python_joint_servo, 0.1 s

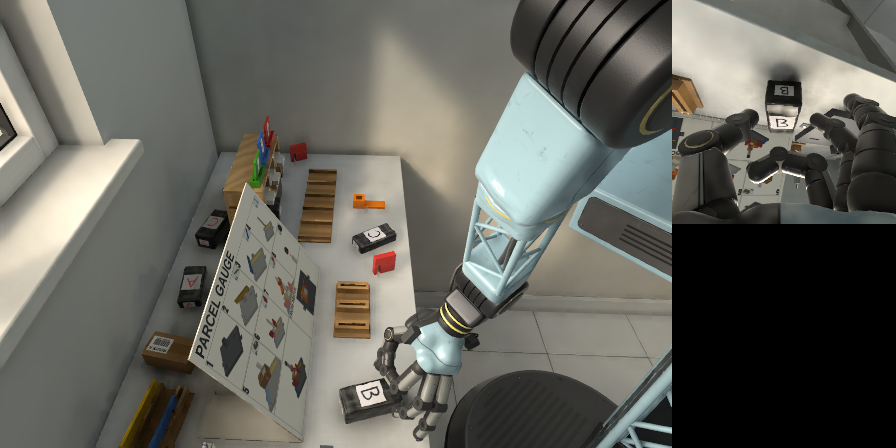R joints -84 66 -17 134 -9 -50 -65, 276 461 64, 22 46 -86, -90 44 0, 70, tips 0 -47 176, 30 87 178, 0 47 178, -30 -25 119. Torso joints 731. Base. Camera 18 814 840, 57 -48 -67, -65 -76 0
arm.servo_j([-1.466, 1.156, -0.298, 2.342, -0.159, -0.877, -1.136])
arm.gripper.move(0.070)
arm.move_thumb(0.000, -0.047, 0.176)
arm.move_index(0.030, 0.087, 0.178)
arm.move_middle(0.000, 0.047, 0.178)
arm.move_ring(-0.030, -0.025, 0.119)
torso.move(0.731)
base.move(0.000, 0.000, 0.000)

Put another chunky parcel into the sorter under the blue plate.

arm.servo_j([-1.464, 1.180, -0.292, 2.319, -0.146, -0.876, -1.132])
arm.move_thumb(0.000, -0.047, 0.175)
arm.move_index(0.030, 0.086, 0.178)
